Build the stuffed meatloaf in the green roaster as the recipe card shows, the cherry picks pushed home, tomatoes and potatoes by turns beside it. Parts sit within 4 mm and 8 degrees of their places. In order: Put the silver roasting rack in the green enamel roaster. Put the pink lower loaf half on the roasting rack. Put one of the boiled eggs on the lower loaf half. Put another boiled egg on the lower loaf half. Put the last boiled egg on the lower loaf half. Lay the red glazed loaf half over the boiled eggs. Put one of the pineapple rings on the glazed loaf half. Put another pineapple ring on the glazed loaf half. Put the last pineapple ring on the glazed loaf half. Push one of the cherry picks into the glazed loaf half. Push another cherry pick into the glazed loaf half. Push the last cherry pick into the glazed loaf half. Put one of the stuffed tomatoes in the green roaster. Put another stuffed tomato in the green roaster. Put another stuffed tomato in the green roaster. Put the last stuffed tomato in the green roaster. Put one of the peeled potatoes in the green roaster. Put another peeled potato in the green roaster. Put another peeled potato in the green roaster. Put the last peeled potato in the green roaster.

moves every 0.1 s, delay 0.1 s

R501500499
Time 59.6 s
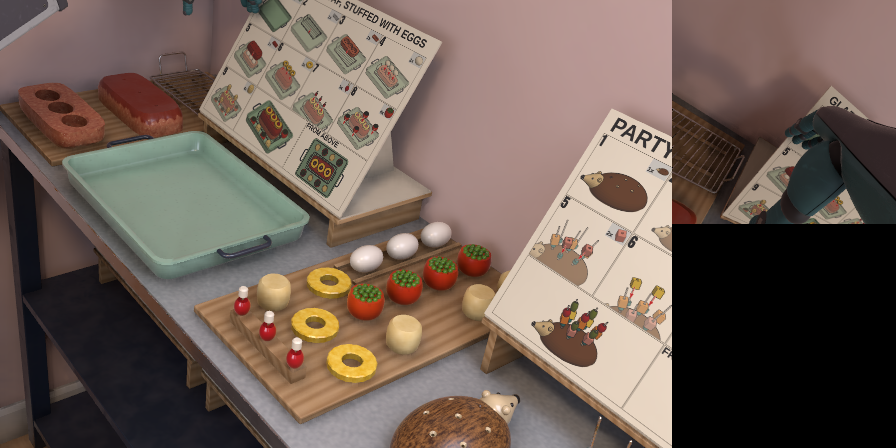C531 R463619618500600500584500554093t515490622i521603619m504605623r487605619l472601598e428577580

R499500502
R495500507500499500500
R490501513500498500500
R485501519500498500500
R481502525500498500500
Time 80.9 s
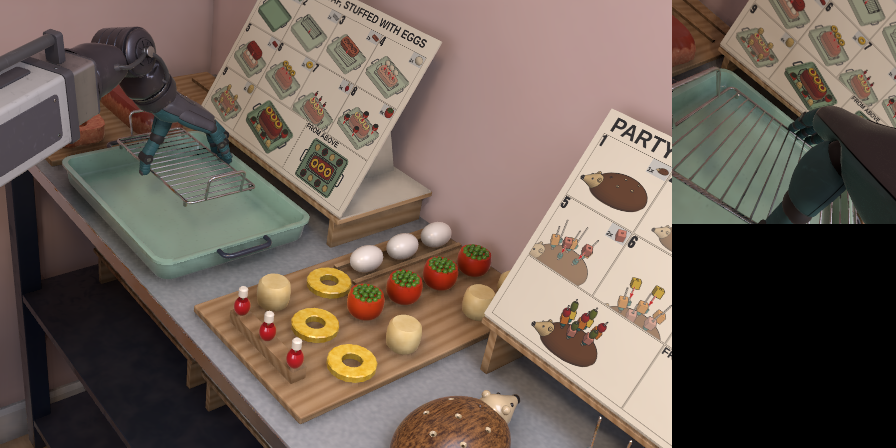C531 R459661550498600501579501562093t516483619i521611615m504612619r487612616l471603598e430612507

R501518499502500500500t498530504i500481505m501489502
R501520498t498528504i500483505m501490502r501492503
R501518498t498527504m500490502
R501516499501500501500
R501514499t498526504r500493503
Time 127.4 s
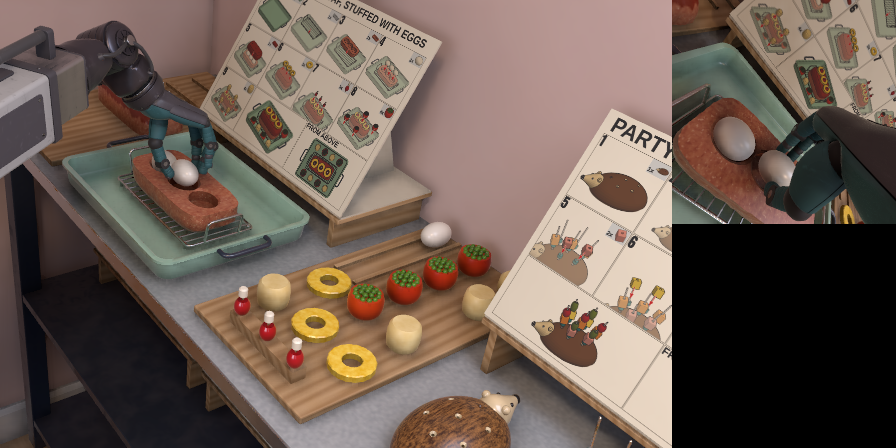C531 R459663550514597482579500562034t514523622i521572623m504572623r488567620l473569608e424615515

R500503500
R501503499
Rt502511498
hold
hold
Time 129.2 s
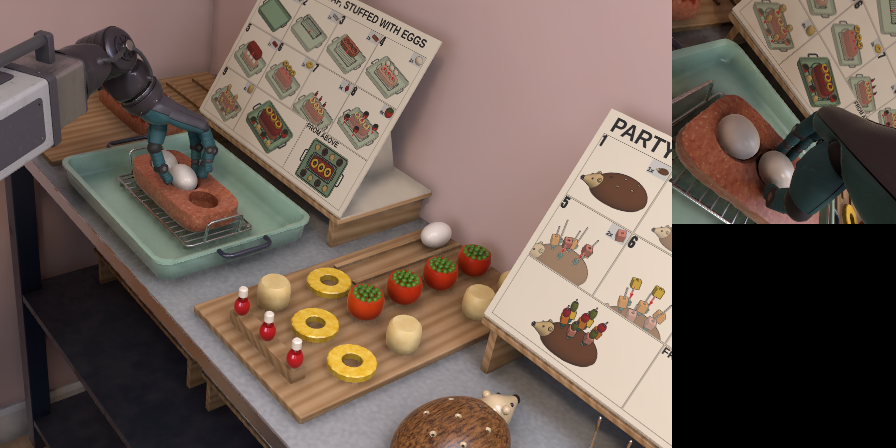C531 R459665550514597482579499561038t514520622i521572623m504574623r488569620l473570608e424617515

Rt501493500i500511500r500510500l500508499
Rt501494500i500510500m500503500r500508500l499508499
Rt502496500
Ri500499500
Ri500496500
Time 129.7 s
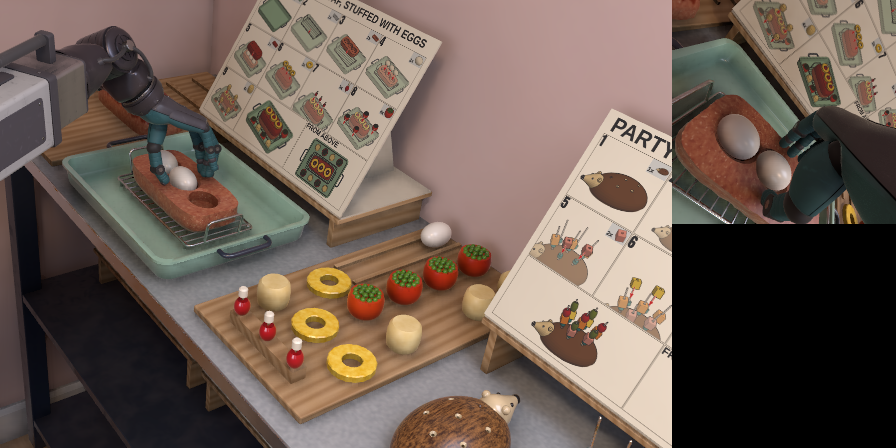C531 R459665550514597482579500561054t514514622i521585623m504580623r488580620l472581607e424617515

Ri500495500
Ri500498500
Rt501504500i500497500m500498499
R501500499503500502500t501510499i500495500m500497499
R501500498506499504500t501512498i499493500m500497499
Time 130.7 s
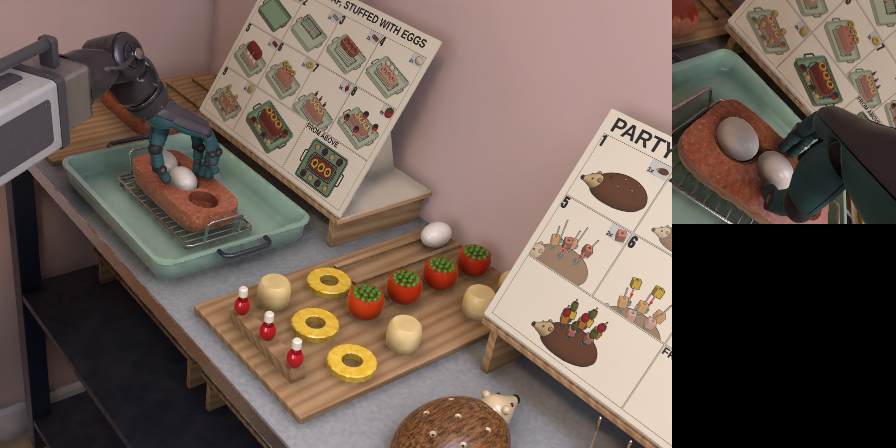C531 R459665550507599491578500562044t515519621i521578623m504579622r488580620l472582606e427616511

R501500500501500501500
hold
Rt500498500
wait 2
R502501499t501499500
hold
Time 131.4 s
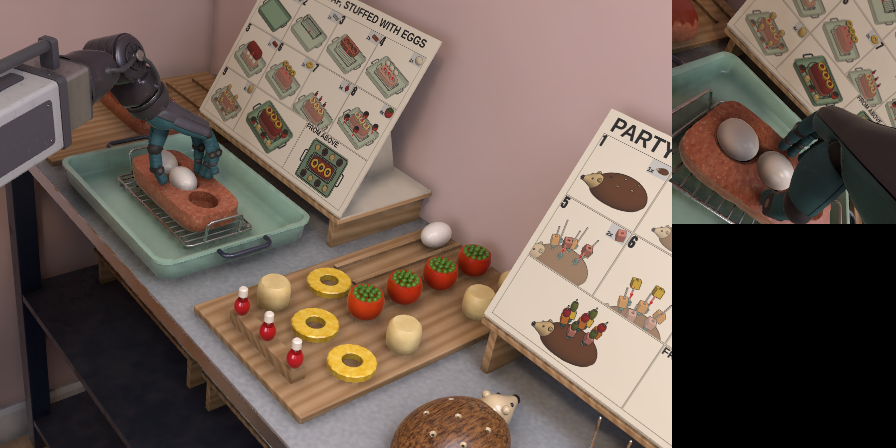C531 R458665550505600493578500562051t515514622i521580623m504581623r488580620l472582606e427616510

hold
hold
Rt500503500i500496500m500496500r500496500l500497501
Rt500506500i500492500m500492500r500493500l500493501
Rt500510500r500495500l500495501
Rt500511500i500495500m500494500r500494500l500495501
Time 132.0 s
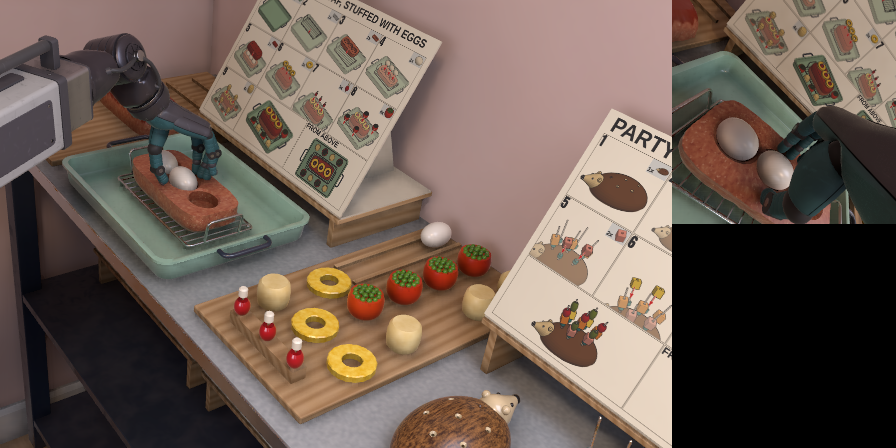C531 R459665550505600493578500562044t515516622i521575623m504575623r488575620l472577607e427616510

Ri500495500m500495500r500495500l500495500
Rt500499499i500498499m500499499r500494500l500494500
Rt501500499i500498500m500499499
Rt501504499i500496500m500497499
Ri500494500m500495500r500496500l500496500
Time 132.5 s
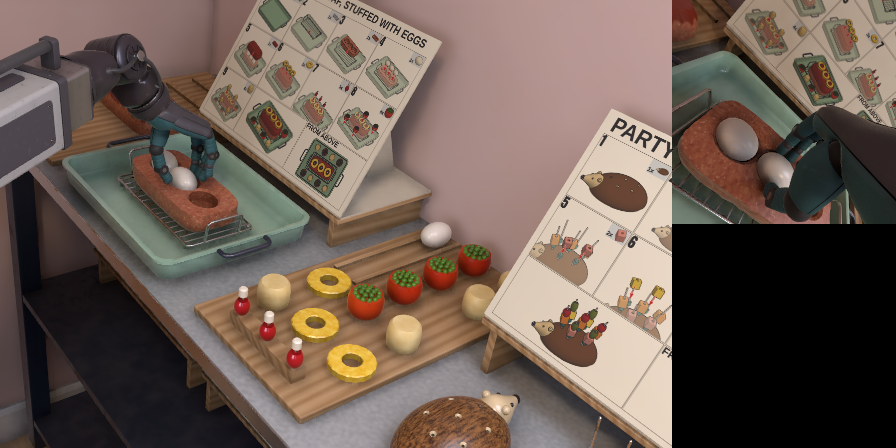C531 R459665550505600493578500562035t515522621i521572623m504572623r488568620l472570608e427616510

Rl500496500
Rt500504499r500497500
Rl500498500
Rt500505499
R501501499499500499500
R501501500497500498500
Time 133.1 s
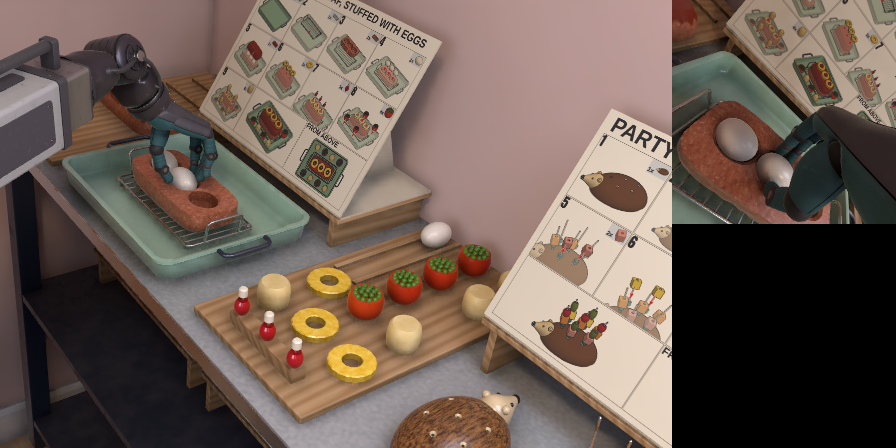C531 R459665550506600493578500562033t515522621i521571623m504570623r488564620l472565608e427616510

R500501500496500498500
R501501500496500497500
R501501500496500497500
R501501500495500497500
R501502500496500498500
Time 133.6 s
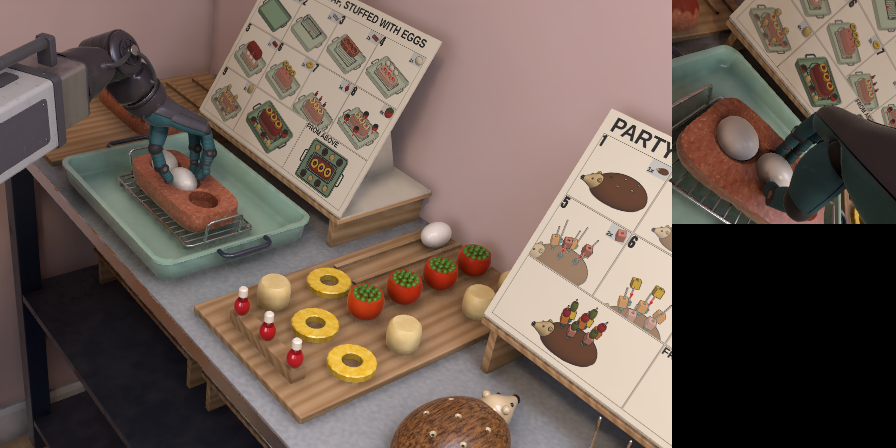C531 R459665550511598487578499562033t515522621i521570623m504569623r488564620l472565608e425616512

R501502499t500506499i499494499m500496499r500499500
Rr500498500l500498500
hold
hold
Rt500503500i500497500m500498500l500501500
Rt500501500i501500500m500501500r500501500
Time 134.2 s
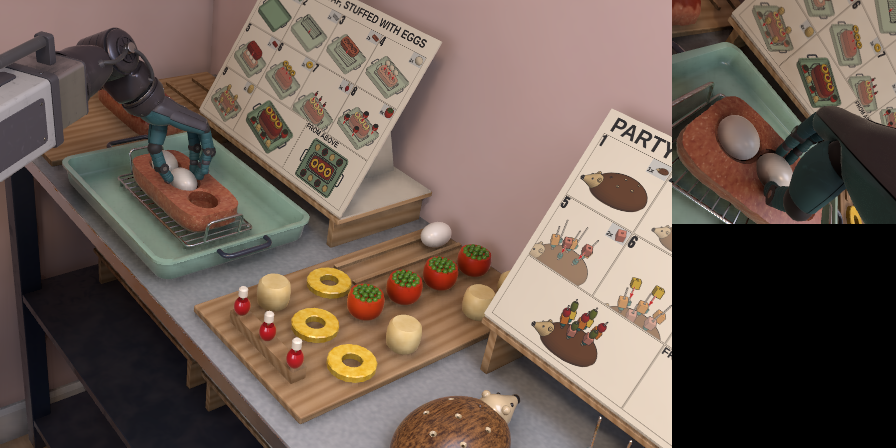C531 R459665550513598485578499562032t515522622i521570623m504569624r488562620l472564608e424616514

Rt500499500i500501500l500502500
Ri500501500r500502500
Rt500498500i500501500m500501500r500502500l500502500
Ri500502500m500502500r500502500l500502500
Rt500495500i500506500m500506500r500505500l500505500
Rt500492500i500512499m500510499r500510500l500512499
Rt500492500i500513499m500508499r500510500l500514499
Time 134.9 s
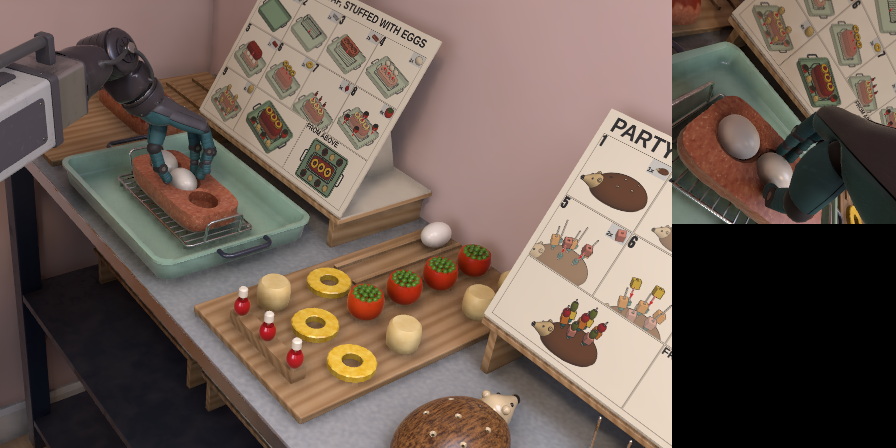C531 R459665550513598485578499562038t515520622i521572623m504573624r488566620l472568608e424616514

Rt500493500i500510499r500511500
Rt500493501i500502500m500501500
Rt501494501i500497501
Ri500496501l500501500
hold
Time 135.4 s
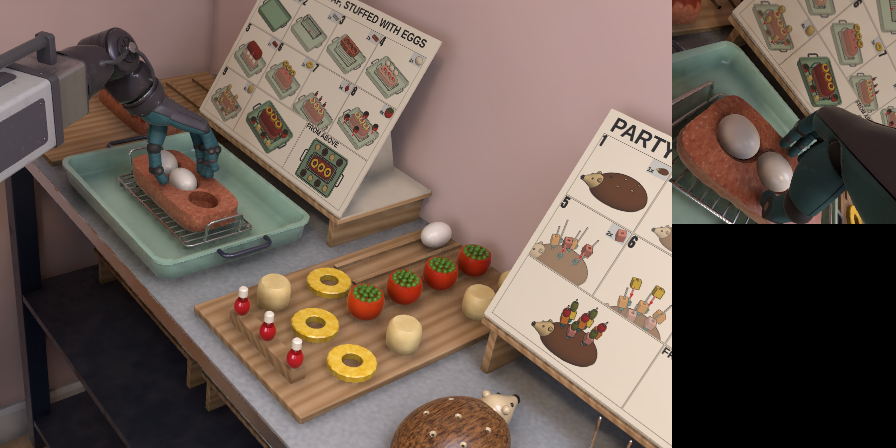C531 R459665550513598484578500562054t514513622i521584622m504581623r488579620l472582606e425616514

Rt501500500i500498500
Rt501503500
Rt501501500i500501500
Rt501505500i500498500m500498500
Rt501505500i500497500
Rm500498500
Rt501505500i500497500
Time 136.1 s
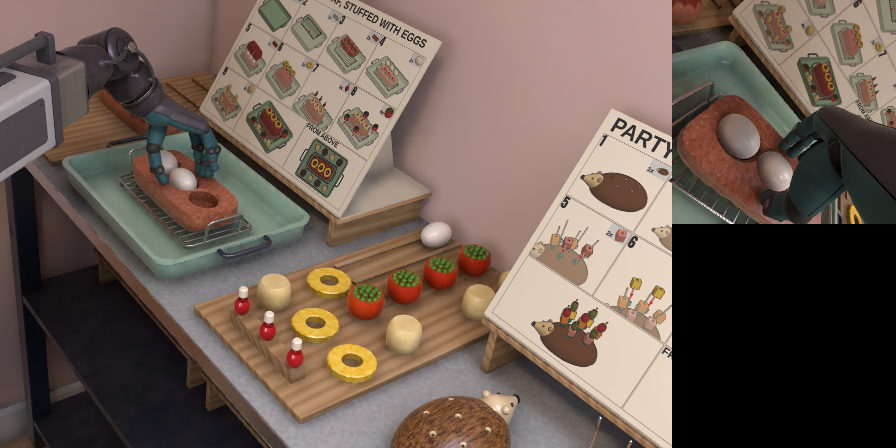C531 R459665550513598484578500562050t514515622i521580623m504579623r488580620l472582606e425616514

R500500502i500497500
R497498506
R494497510502501501500
R493497512505503503500t500496500i500502500m500502500
R492498513506504504500t500496500
R492499513506504504500
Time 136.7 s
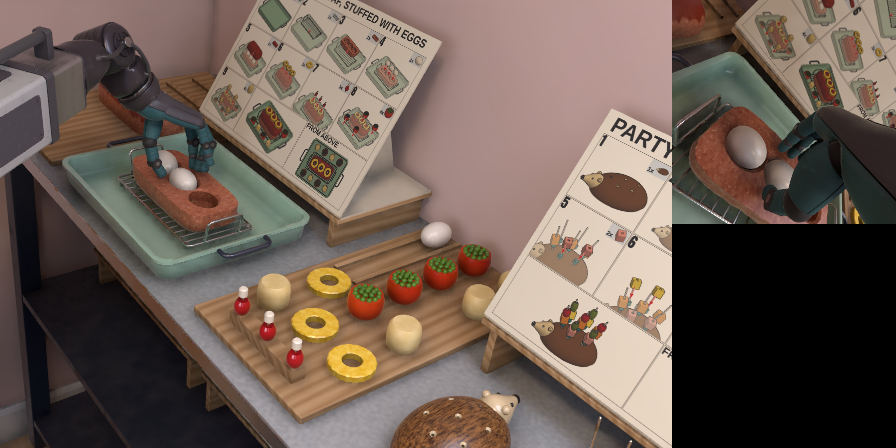C531 R456664553511598486579500561044t515519622i521578623m504578623r488580620l472582606e423616516

R494500512505504504500
R495500510505504503500
R495501508504503502500
R496503506
R497503505
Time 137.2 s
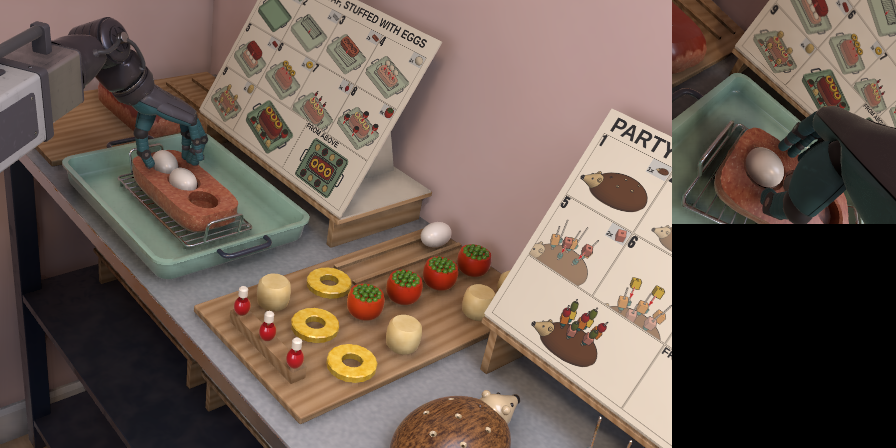C531 R451664560504600495584500555050t515515622i521580623m504580623r488580620l472582606e421615520

R498503504
R499502502
hold
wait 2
Rt501503500i500497500m500497500r500496500l500497501
Rt501506500i500494500m500493500r500493500l500493501
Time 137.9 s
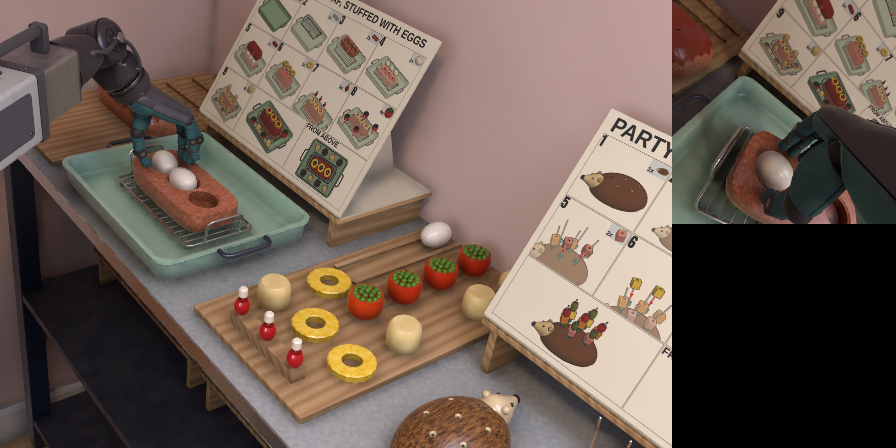C531 R450665561503600495584500555049t514516622i521580623m504580623r488580620l472582606e420616521

Rt501510500i500491500m500490500r500495500l500491501
Rt502503500i500499500m500501500r500496500l500495501
Rt502505500i500498500m500501500r500496500l500497500
Rt501506499i500497499m500499499r500496500l500498500
Rl500498500
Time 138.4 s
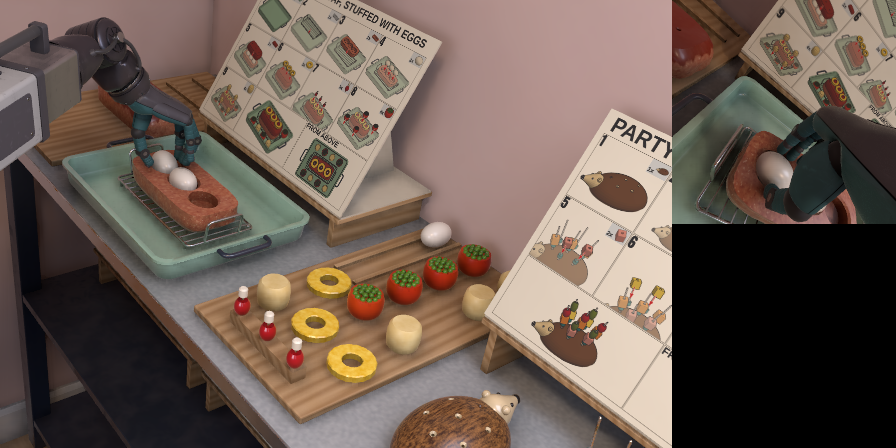C531 R450665561503600495584500555039t514521622i521574623m504575623r488572620l473573608e420616521

Ri500497500m500498500r500497500l500497500
hold
hold
Rt501505499i500496499m500498500r500498500l500499500
Ri500495499l500499500
hold
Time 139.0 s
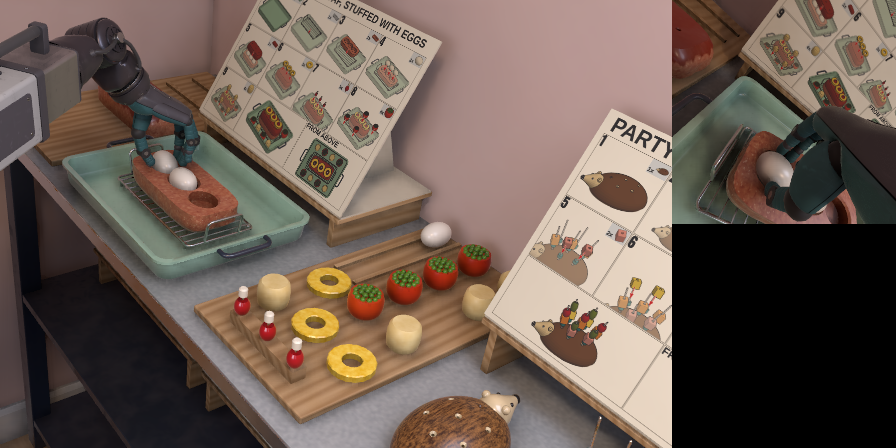C531 R450665561503600495584500555034t514523621i521572623m504572623r488568620l473570608e420616521

R502501500499499500500i500496500l500499500
R502501500498498499500
R502501500497498498500
R501501500496498498500
R501501500496498498500
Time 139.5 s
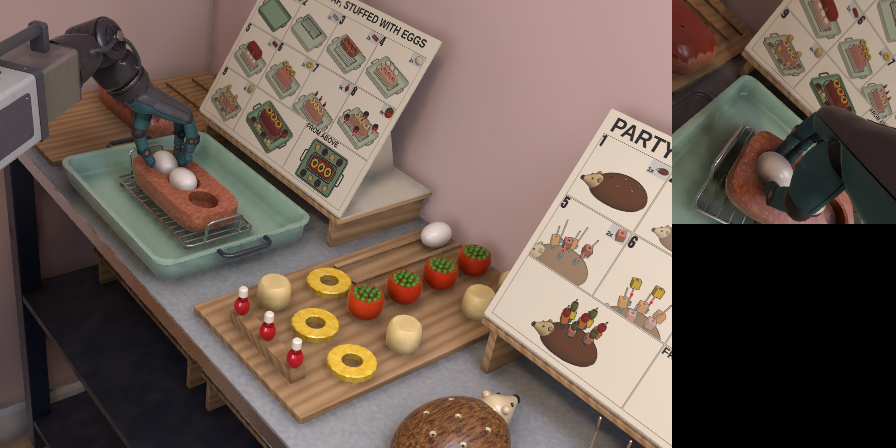C531 R450665562505600492582500557033t515523621i521572623m504571623r488566620l473568608e420616522

R501501500496497497500
R501501500496497497500
R501502500496498498500
R501502500496498498500
R501502500496497498500
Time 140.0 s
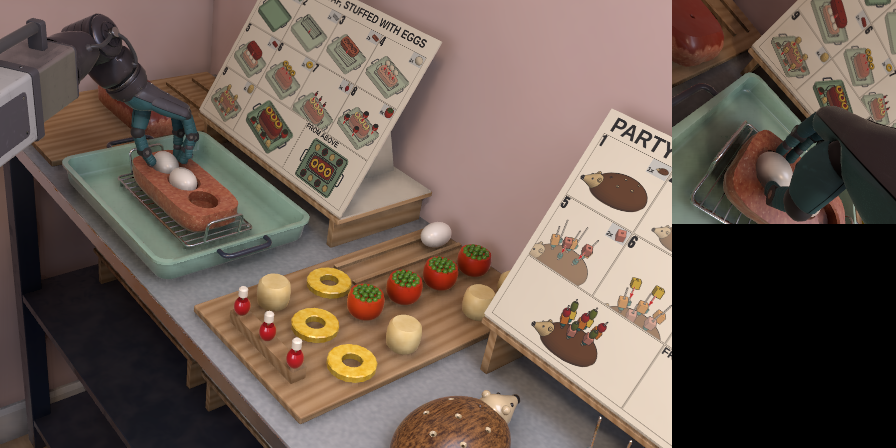C531 R450665562511598486580500560033t515523621i521572623m504571622r488566620l473568608e418616525

hold
hold
R502502499499500500500m500499500r500499500l500499500
Rt500501500i500499500
Rt500499500i500501500m500501500r500501500l500501500
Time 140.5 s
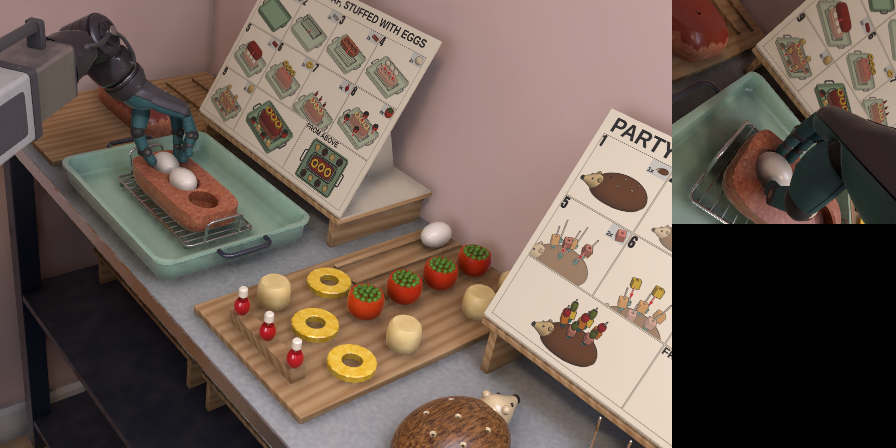C531 R450665562514598484579499562032t515524621i521571623m504570623r488566620l473568608e417616525

hold
Rt500499500i500502500m500502500r500502500l500502500
Rt500499500m500502500r500502500l500502500
Rt500497500i500505500m500504500r500504500l500504500
Rt500493500i500511500m500507500r500508500l500506500
Ri500512499m500506500r500511500l500508499
Ri501511499m500504500r500509500l500509499
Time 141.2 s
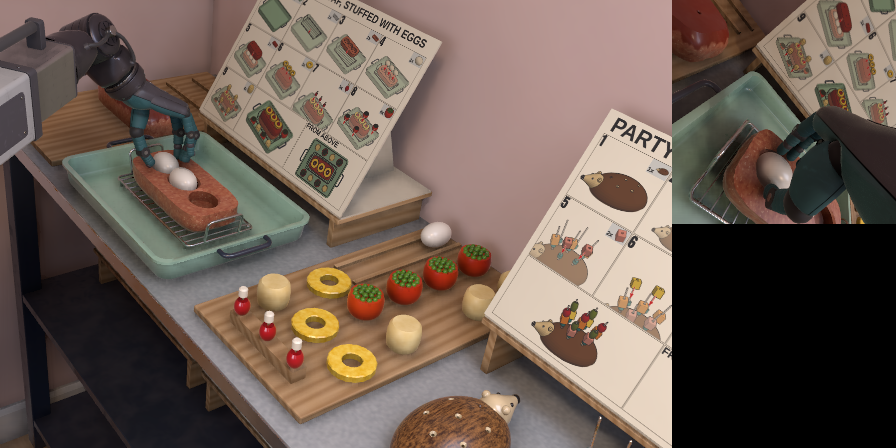C531 R450665562513598484579499562038t514520621i520573623m504574623r488570620l473572608e417616526

Rt501498501
R501501499t501498501i500499500
Ri500496501
Rt501497501i500495501
hold
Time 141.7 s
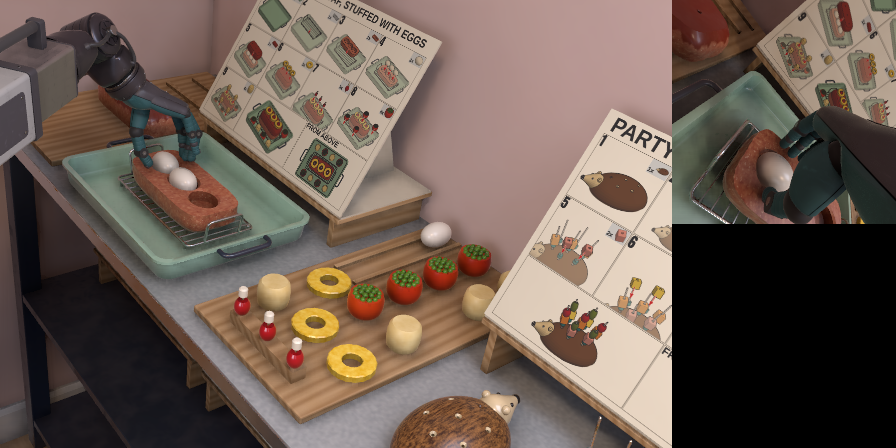C531 R450665562513598483579500562049t514517621i521583622m504580623r488581620l473582606e417616526

R502500499t502496501
R502496499i500498500
R502489499i500499500
R502479499t499500500
R503473498500499500500t499501499
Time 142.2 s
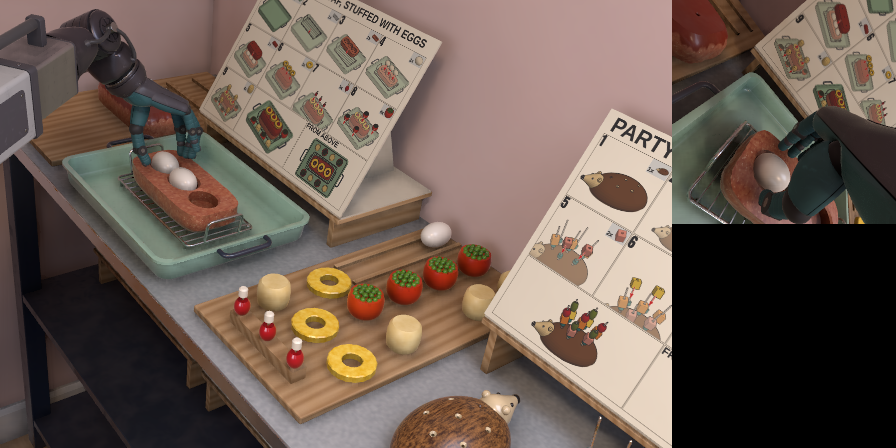C531 R450664562513598483579500562051t516513623i521580623m504580623r488581620l473582606e418615526

R508471492500496500500t499502499i500501500
R515473484499492499500
R522480475499487499500
R528489470499484499500
R531495468499482499500
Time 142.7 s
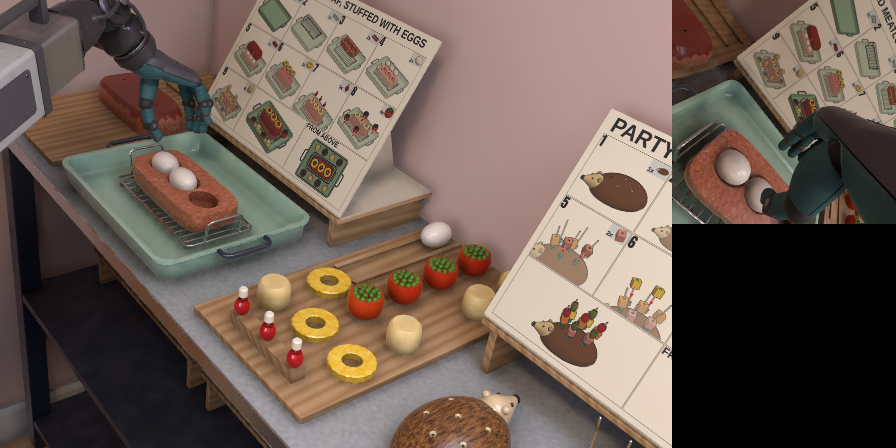C531 R456649556516597484571500570050t515515622i521580623m504580623r488581620l473582606e423604518

R533498467499482498500
R533498467499482498500
R533498467499482499500
R534498468499482499500
R536499470499482498500
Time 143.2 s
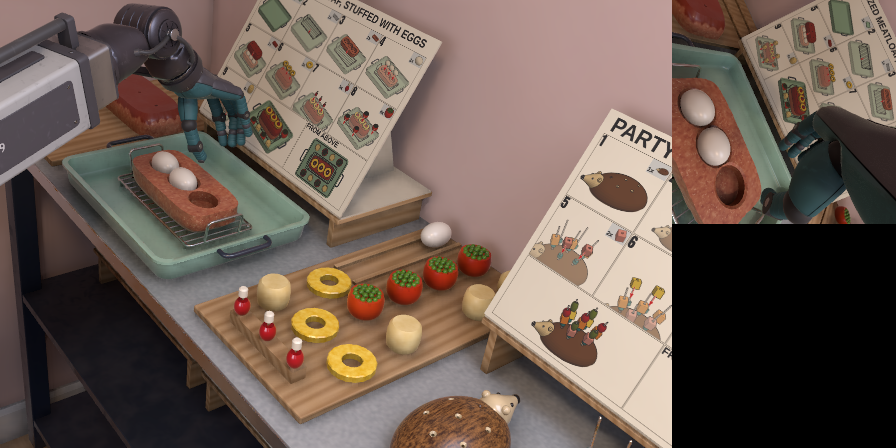C531 R473648539523597489544500590050t515515622i521580623m504580623r488581620l473582606e440603497

R535500473499482498500
R534501475500482498500
R532501478500482498500
R530501480500482498500
R530501482500482498500
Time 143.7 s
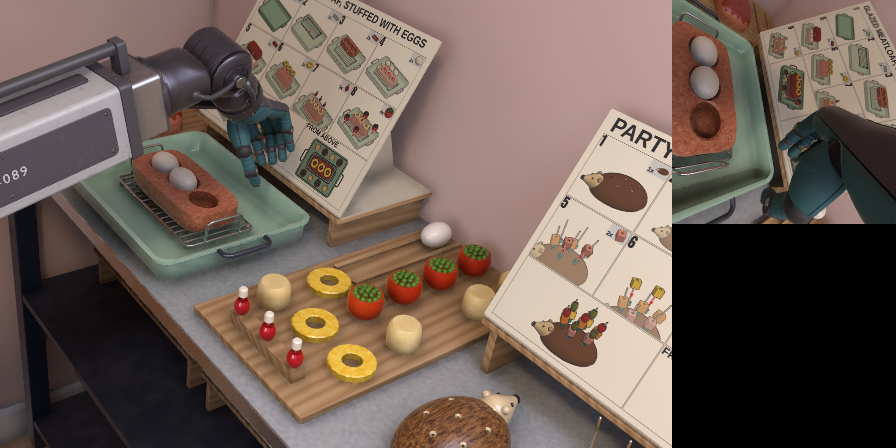C531 R491647526529596498511499599050t515515622i521580623m504580623r488581620l473582606e460603483

R530502483500483498500
R530504484500483498500
R530505484500482497500
R531504484500482497500
R532503485500482498500
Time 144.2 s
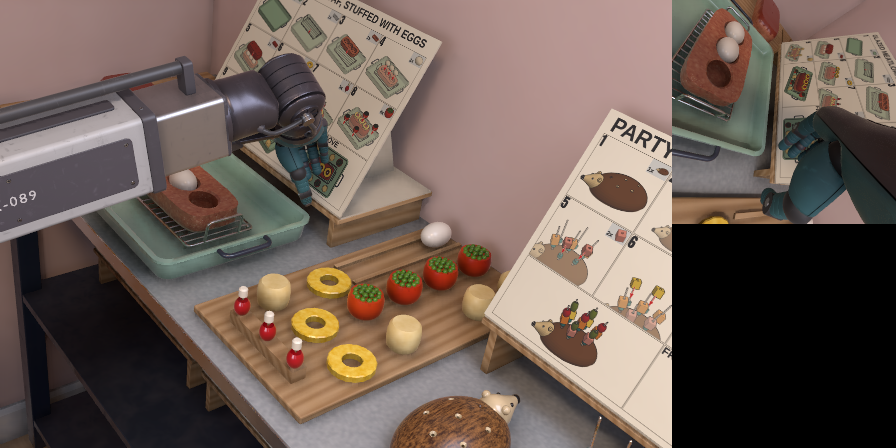C531 R507649518532594508478499598050t515515622i521580623m504580623r488581620l473582606e480604474

R532503487500482498500
R531504489500482498500
R532505493500484498500
R534507499500486498500
R538508509500491499500
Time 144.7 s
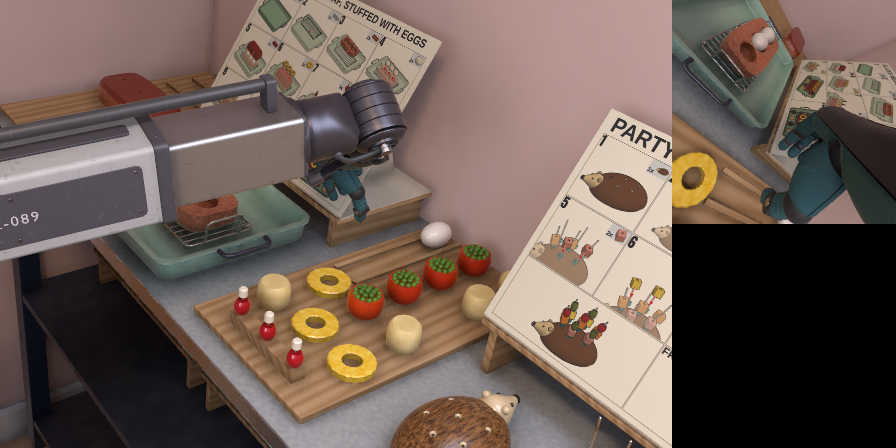C531 R522650513531593519450499586050t515515622i521580623m504580623r488581620l473582606e504606471

R542510519500496500500
R540511524
R536511525500499500500
R532510524
R529510521
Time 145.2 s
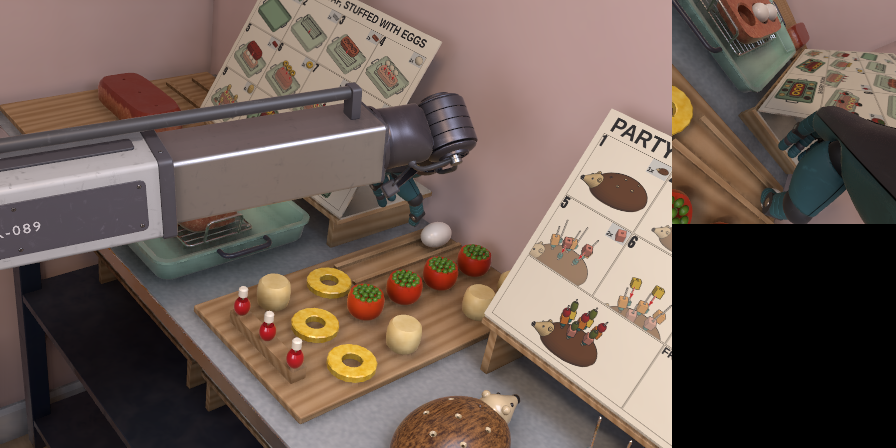C531 R544656523529593523439500580050t515515622i521580623m504580623r488581620l473582606e527610481

R527510519500500499500
R525511517
R520514514
R514517510
R509518507
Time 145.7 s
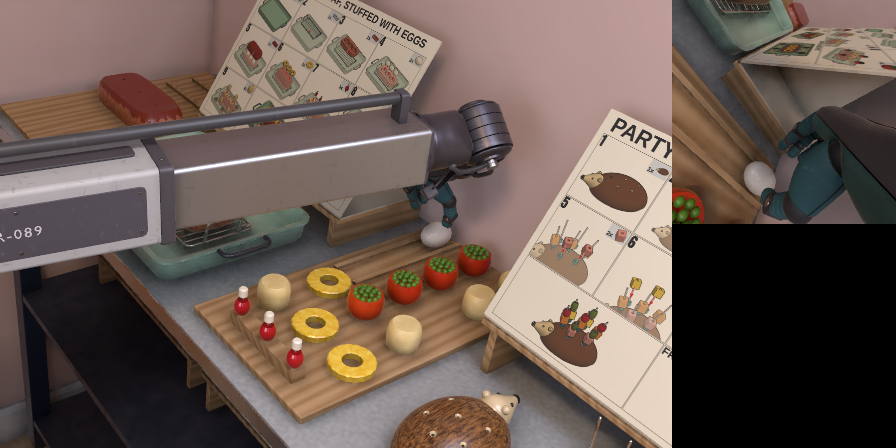C531 R557662534530593523439500579050t515515622i521580623m504580623r488581620l473582606e540615491

R505517504
R502514501
R501512500
R500510500
R500506500500499500500
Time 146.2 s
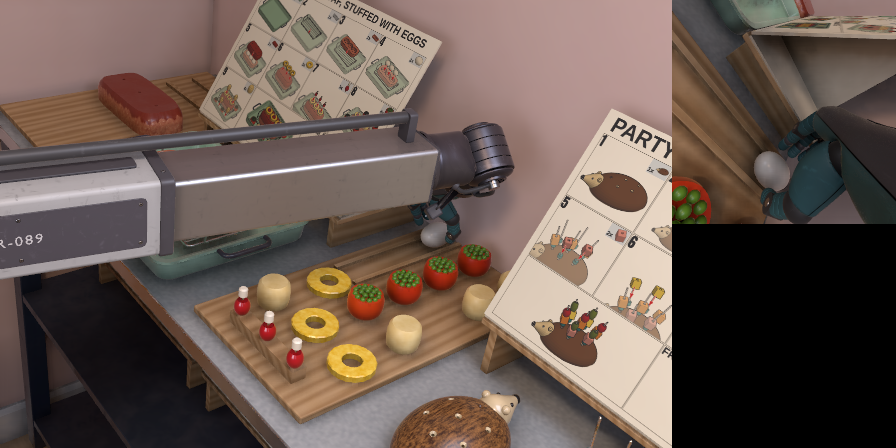C531 R560671536530593523439500579050t515515622i521580623m504580623r488581620l473582606e542623493

hold
R501501499
hold
hold
R500499500
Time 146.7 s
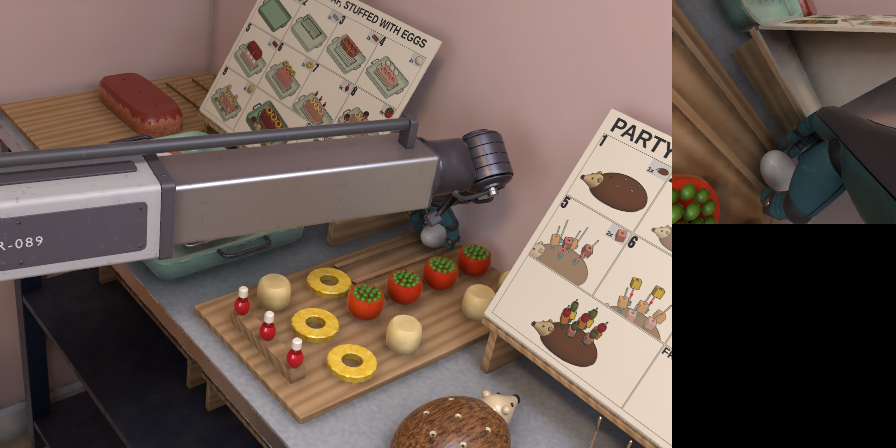C531 R560673536530593523438500579050t515515622i521580623m504580623r488581620l473582606e543624493

hold
R500499500
R499499500
hold
R500499500
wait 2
R502500499
R503500498
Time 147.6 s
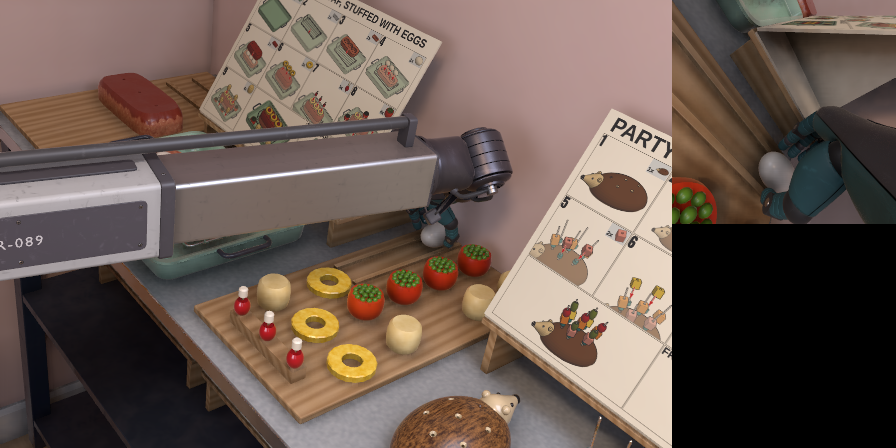C531 R559672536530593523438500579050t515515622i521580623m504580623r488581620l473582606e542624494

hold
hold
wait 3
R501500499
hold
hold
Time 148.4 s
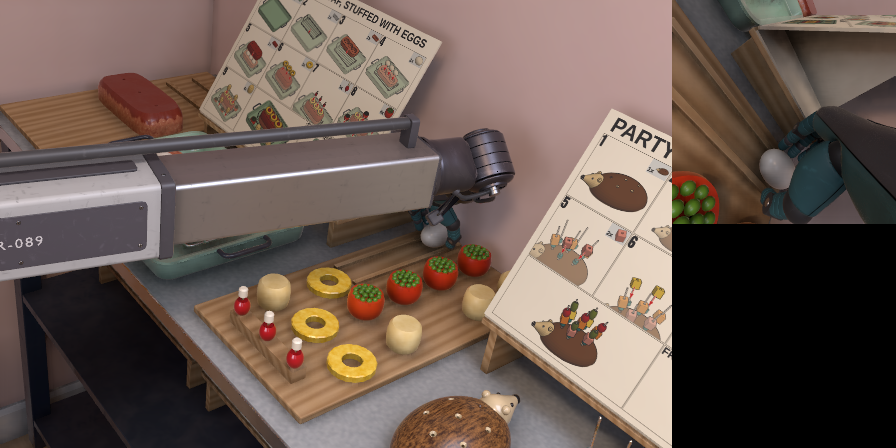C531 R560672536530593523438500579050t515515622i521580623m504580623r488581620l473582606e543624493

hold
Rt500502500i500498500m500497500r500496500l500497501
Rt500506500i500494500m500493500r500495500l500493501
Rt500509500i500491500m500495500r500495500l500495501
Ri500496500m500496500r500494500l500496501
Rt500500501i500495500m500496500r500495500l500496500
Rt500499500m500499500r500494500l500494500
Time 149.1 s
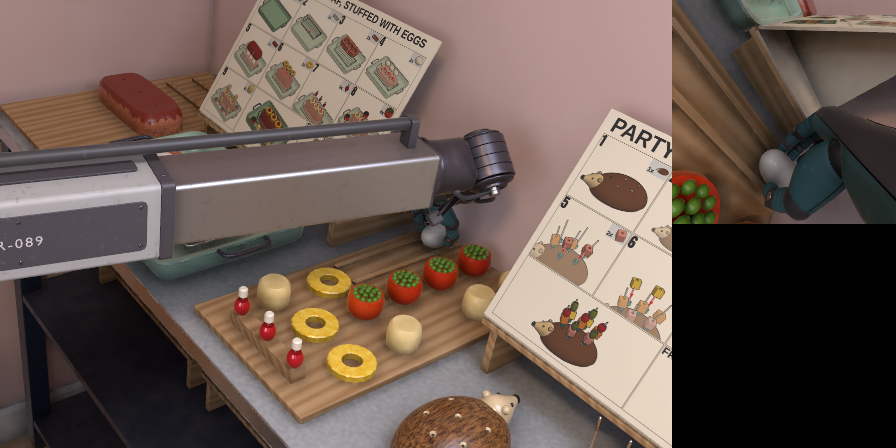C531 R560672536530593523438500579037t515522622i521574623m504574623r488574620l473576607e543624493

Rt501505498i500494499
Rt501512497i500494499m500499499
hold
Rt501512498i500492499m500496500r500498500l500498500
Rm500496500r500497500l500497500
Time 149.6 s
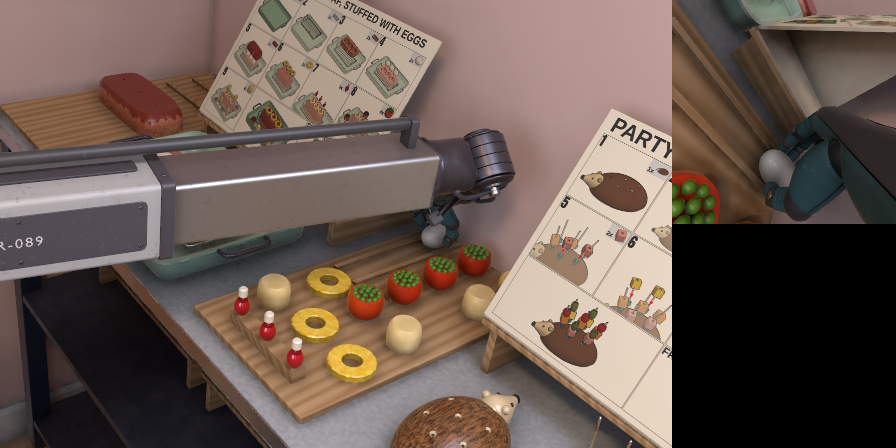C531 R560672536530593523438500579035t515522621i521572623m504573622r488568620l473570607e543624493

Ri499491499
hold
R500499500
R501497500
R501494500
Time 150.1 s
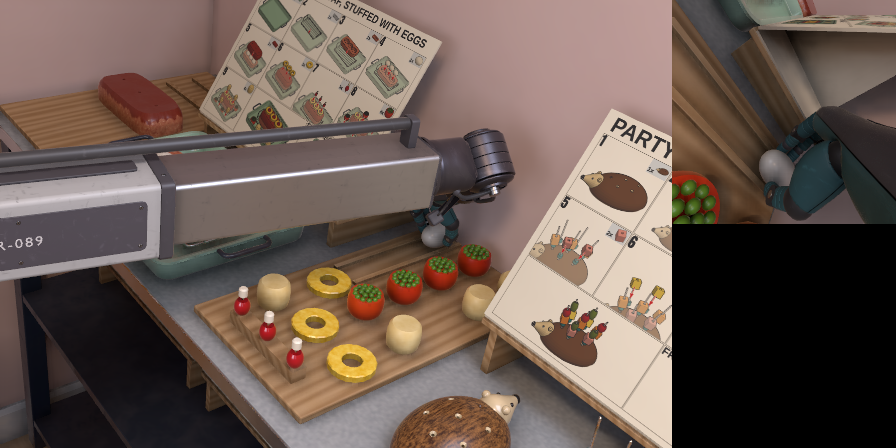C531 R560672536530593523438500579035t515523622i521572623m504572623r488566620l473568607e543624493

R501491499
R500489499t501509498i500492499
R501488499
R501490500m500497499
Rt501508498i499493499
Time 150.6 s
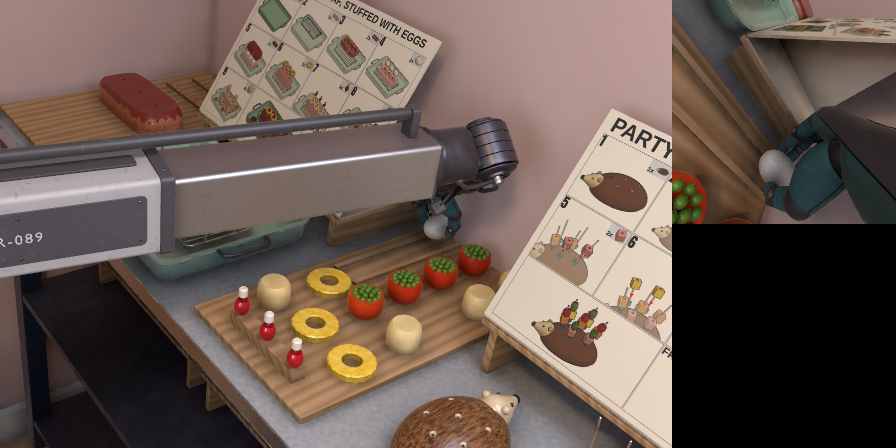C531 R560668536530593523438500579035t515522622i521572623m504572623r488566620l473568607e543620493

hold
Rt501509498
Rt501511498i500492499
R498497498t501512497
R496492496
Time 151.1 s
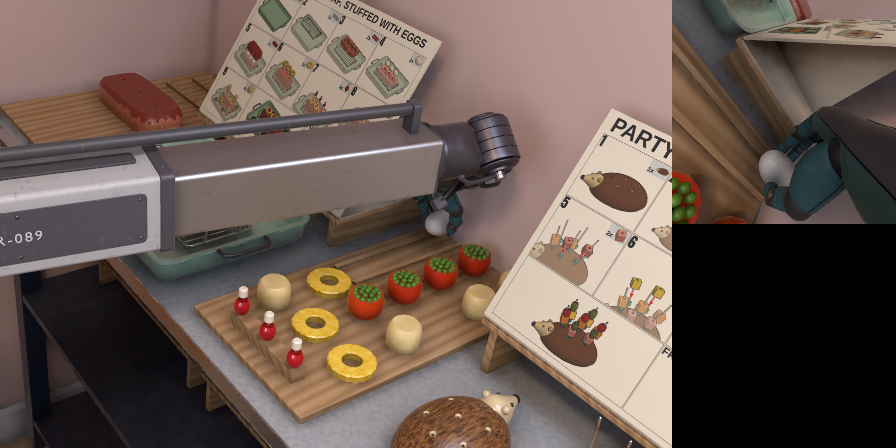C531 R561666536530593523438500579035t515522622i521572623m504572623r488566620l473568607e543619493

R492485493
R488479490t501510497
R481477485500501500500
R473478480500502500500
R466481476500503501500
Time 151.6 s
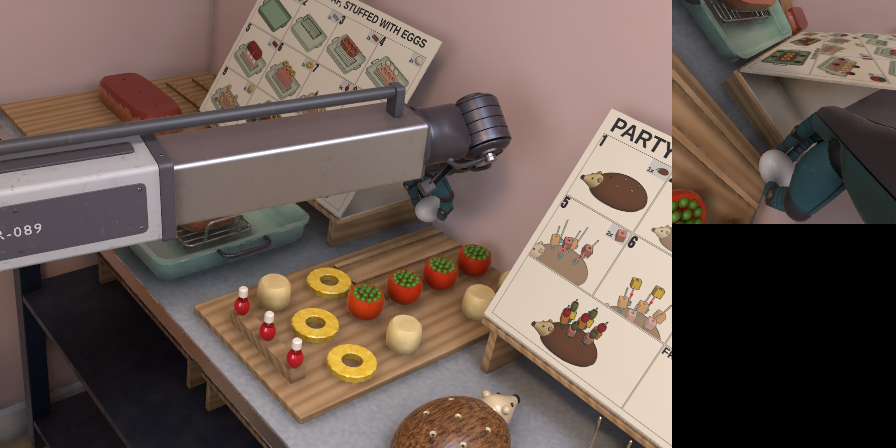C531 R555658531530593523439500579035t515522621i521572623m504572623r488566620l473568607e538612489

R463487473500503501500
R461490472500503500500
R460492473500503500500
R460492479500505501500
R462493488500508501500
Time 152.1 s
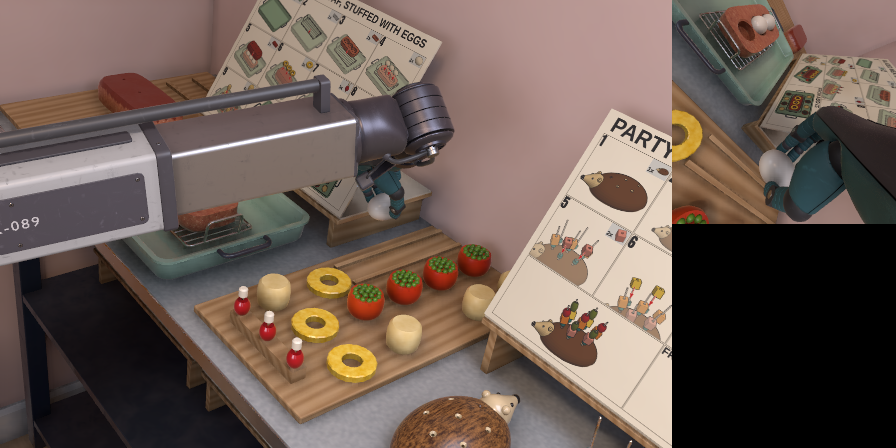C531 R533650515532592521444500583035t515522621i521572623m504572623r488566620l473568607e516606474

R466495497500512501500
R472497503500515500500
R476498506500517500500
R476499510500518501500
R476499513500518501500
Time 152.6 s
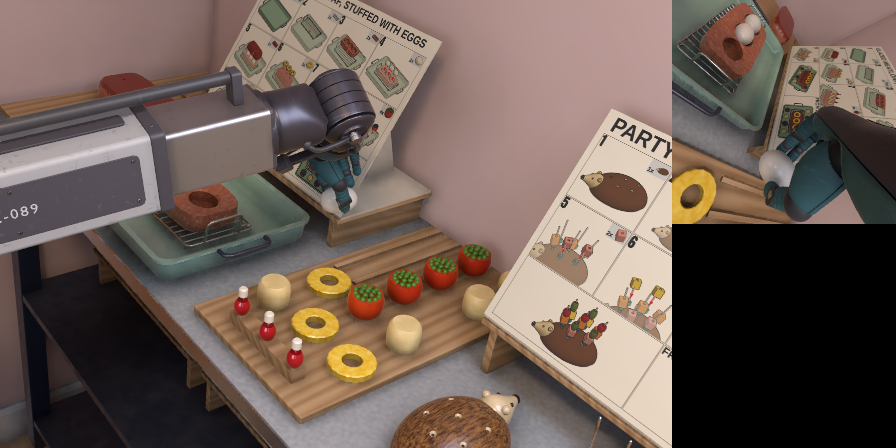C531 R517648515536593513468500595035t515522621i521572623m504572623r488566620l473568607e492604471

R476499514500518500500
R476498513500518500500
R476498514500518500500
R477498514500518500500
R477498514500518500500
